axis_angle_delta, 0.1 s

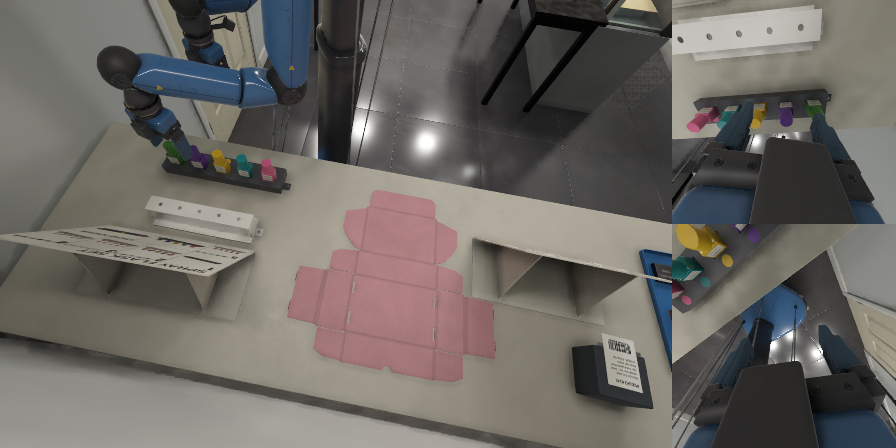R 259 6 194, 0 0 -100, 61 -79 0, 94. L 403 199 189, 0 -1 -100, 71 -71 0, 83. Base. Camera 214 814 827, -19 -40 -90, -94 33 6

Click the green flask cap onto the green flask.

right position: 0.0 0.0 0.0; rotation: -1.00 0.04 -0.06 0.1
left position: -2.0 5.1 0.3; rotation: 0.81 0.59 0.06 0.5; gripper: 9.4
base: 0.0 0.0 0.0
